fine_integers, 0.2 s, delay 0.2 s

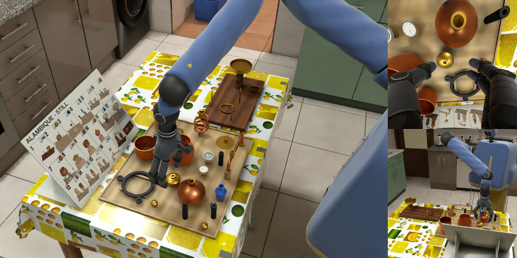R 626 249 81, 0 1 -100, -26 96 1, 73, tips 0 -49 177, 15 47 178, -15 47 178. Base. Camera -27 792 1046, 52 -53 -67, -71 -71 0
62553,24936,8113,-4190,31090,106,7317,0,-4876,17704,1517,4690,17813,-1517,4691,17813,0,0,0

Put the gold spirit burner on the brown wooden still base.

62891,22948,8174,-1167,31395,18,7366,0,-4821,17696,1517,4724,17813,-1517,4725,17813,-3,-2,0
